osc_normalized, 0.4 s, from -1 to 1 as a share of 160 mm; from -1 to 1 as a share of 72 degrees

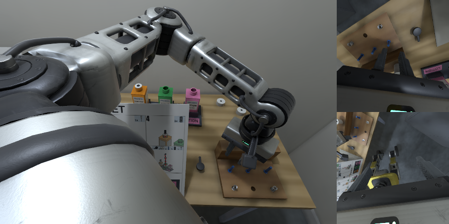R 277 -170 404, 0 0 -100, 0 -100 0, 110. L 366 95 110, -1 1 -100, -18 98 1, 30. Base. Head 52 49. Camera 89 61 534, 41 52 -75, 78 -62 0

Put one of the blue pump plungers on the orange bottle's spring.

[0.000, 0.000, 0.000, 0.000, 0.000, 0.000, -1.00, 0.017, -0.078, -0.208, -0.002, -0.002, 0.106, 0.46, 0.000, 0.000, 0.000, 0.000, 0.000]
